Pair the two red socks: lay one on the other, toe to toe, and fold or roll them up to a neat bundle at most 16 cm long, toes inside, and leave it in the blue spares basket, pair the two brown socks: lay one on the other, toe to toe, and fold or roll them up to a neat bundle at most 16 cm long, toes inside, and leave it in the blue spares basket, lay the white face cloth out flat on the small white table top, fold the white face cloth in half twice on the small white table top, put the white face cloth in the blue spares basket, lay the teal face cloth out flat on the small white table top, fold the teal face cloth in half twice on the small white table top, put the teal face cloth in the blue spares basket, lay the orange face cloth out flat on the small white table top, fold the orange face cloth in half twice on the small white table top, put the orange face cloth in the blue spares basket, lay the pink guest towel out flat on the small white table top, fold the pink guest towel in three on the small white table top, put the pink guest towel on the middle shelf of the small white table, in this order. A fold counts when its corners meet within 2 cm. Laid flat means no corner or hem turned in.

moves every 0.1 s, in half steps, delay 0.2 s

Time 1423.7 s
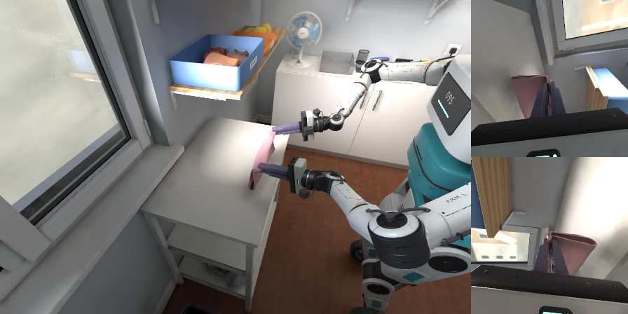C541 R539653471403524505524597501008e650605510 L517653412420522556480403511008e575604311

R446502518 L442504518
R446502518 L444504518
R446500520 L444504520
R446500520e469498475 L444504520e492500541
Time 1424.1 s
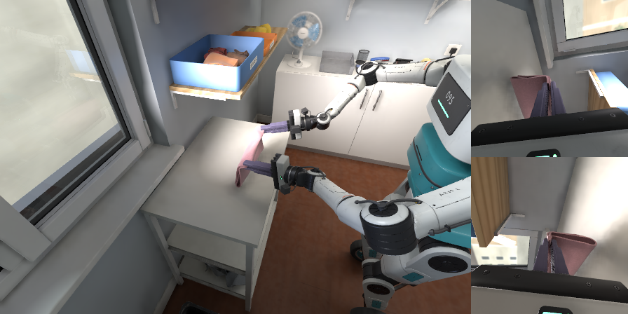C541 R525654476403523505523597501008e643606505 L502654418420522556480403511008e573605319

R446498518 L448504519
R454498515 L458502514
R468500513 L471502509
R483500508 L485500504
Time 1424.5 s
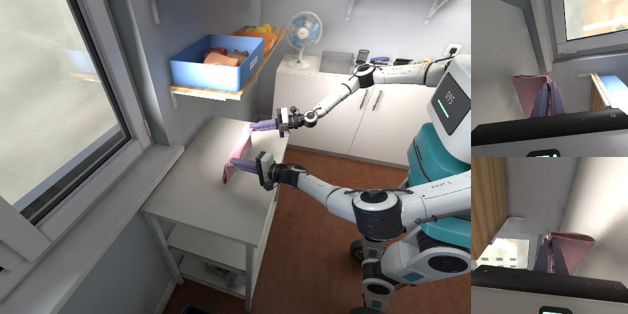C541 R514654480403523505523597501008e638606501 L491655422420522556480403511008e572605326

R496500502 L496500502
hold
L500498500
hold
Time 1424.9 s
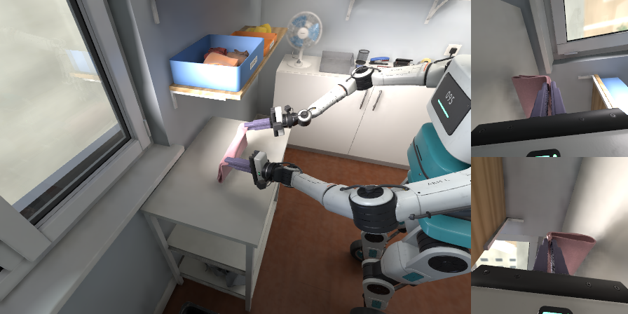C541 R509654482403523505523597501008e636607498 L487655423420523556480403511008e572606329

hold
hold
hold
hold
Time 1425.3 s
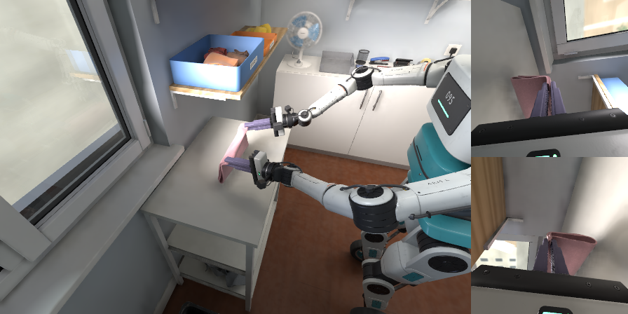C541 R509654482403523505524597501008e636606498 L487655423420523556480403511008e572606329

hold
hold
hold
hold
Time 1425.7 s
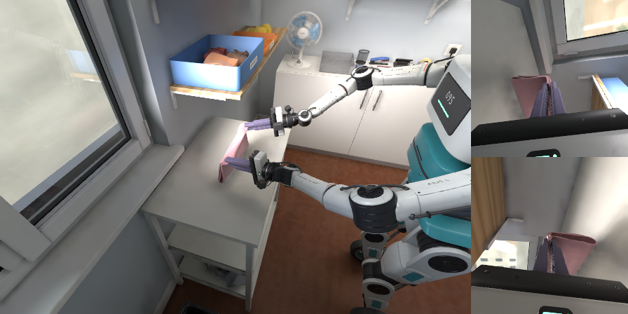C541 R509654482403523505523597501008e636606498 L487655423420523556480403511008e572606329

hold
hold
R502506500 L500508500
R506514499 L502518500
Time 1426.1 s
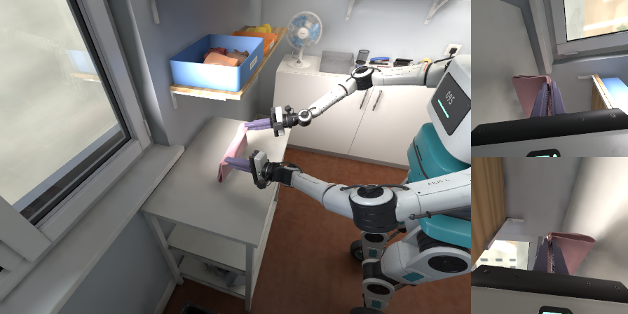C541 R509654482403523505523597501008e636606498 L487655423420523556480403511008e572606329

R512526497500500498500 L504526498498500498500
R517532496500502496500 L504530498
R519530492500504496500 L506530497498502498500
R521530488500504496500 L511528495498502496500
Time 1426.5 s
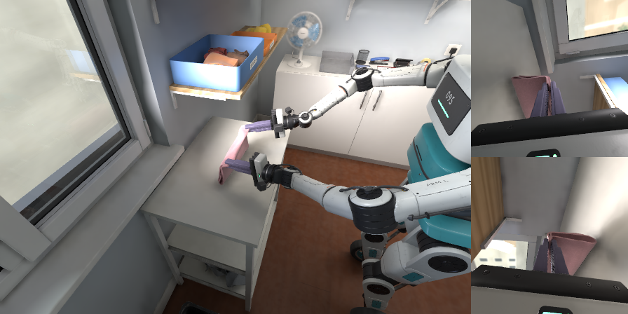C541 R511658481403525505525597501008e637609498 L487659423420524556479403512008e573609330

R523528490498504496500e500500500 L515524492496502496500
R525524493499504494500e502498504 L521526494496502496500
R525522495501504494500e506502505 L523526492496504496500e499498492
R527526493499502494500 L525526493496504496500
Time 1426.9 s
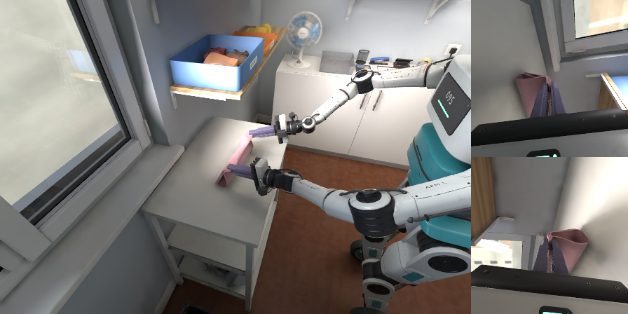C541 R516664479404527507527596500008e637610498 L490665422422527557477404513008e573610329

R527526491499502494500 L523522490496504496500
R529526491501502494500 L527526491497504494500
R529526489500502496500 L527522491
R529526491498502496500 L527522491498502498500
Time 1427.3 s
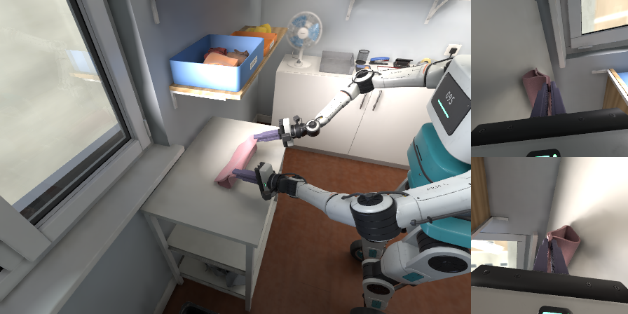C541 R522670477406532509532595499008e639611499 L495671420425531558474405517008e574610325

R527522493 L527522491498502498500
R525520495500502498500 L527522491498502498500
R521516492500502498500 L523518492498502498500
R515510494 L515512494
